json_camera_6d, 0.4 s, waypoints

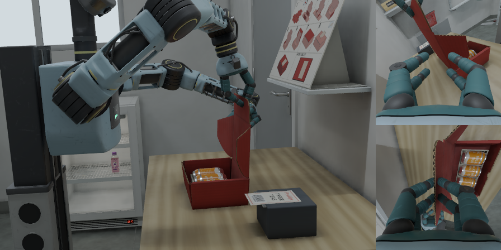R 149 -67 1220, 30 93 20, -95 31 -6, 0, tips 18 -9 130, 19 5 131, -19 4 131, -19 -10 130. L 171 -4 1414, -24 37 -90, -84 39 38, 34, tips 19 25 131, 19 -25 131, -19 -25 131, -19 25 131. Base. Camera 433, -5 -98 -18
{"right": {"position": [0.149, -0.067, 1.220], "rotation": [0.118, 0.173, -0.978, -0.948, 0.313, -0.059], "gripper": 0.000, "thumb": [0.018, -0.009, 0.130], "index": [0.019, 0.005, 0.131], "middle": [-0.019, 0.004, 0.131], "ring": [-0.019, -0.010, 0.130]}, "left": {"position": [0.171, -0.004, 1.414], "rotation": [-0.492, -0.844, -0.213, -0.838, 0.392, 0.381], "gripper": 0.034, "thumb": [0.019, 0.025, 0.131], "index": [0.019, -0.025, 0.131], "middle": [-0.019, -0.025, 0.131], "ring": [-0.019, 0.025, 0.131]}, "base": [0.000, 0.000, 0.000]}

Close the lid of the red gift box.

{"right": {"position": [0.114, -0.046, 1.218], "rotation": [0.114, 0.172, -0.979, -0.664, 0.746, 0.054], "gripper": 0.000, "thumb": [0.018, 0.003, 0.124], "index": [0.019, -0.011, 0.121], "middle": [-0.019, -0.012, 0.121], "ring": [-0.019, 0.007, 0.121]}, "left": {"position": [0.170, -0.005, 1.414], "rotation": [-0.493, -0.844, -0.211, -0.837, 0.393, 0.381], "gripper": 0.034, "thumb": [0.019, 0.025, 0.131], "index": [0.019, -0.025, 0.131], "middle": [-0.019, -0.025, 0.131], "ring": [-0.019, 0.025, 0.131]}, "base": [0.000, 0.000, 0.000]}
